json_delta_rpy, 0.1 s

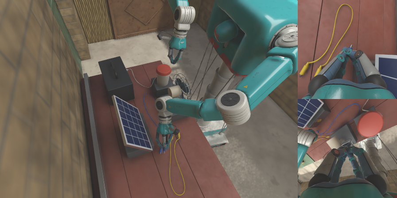R 401 62 305, 16 20 -97, -92 -33 -22, 0, tips 0 -4 123, 6 0 123, 0 4 123, -6 0 124. L 509 401 74, 9 66 -75, 41 66 63, 0, tips 0 3 124, 6 0 128, 0 -4 127, -16 0 123. Base. Camera 636 668 848, -10 -59 -80, -98 19 -1

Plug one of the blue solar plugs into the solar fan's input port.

{"left": {"thumb": {"thumb_x": 0.0, "thumb_y": -0.5, "thumb_z": -1.0}, "index": {"index_x": -1.0, "index_y": 0.0, "index_z": -1.5}, "middle": {"middle_x": 0.0, "middle_y": 1.0, "middle_z": -1.5}, "ring": {"ring_x": 0.5, "ring_y": 0.0, "ring_z": -1.0}}}
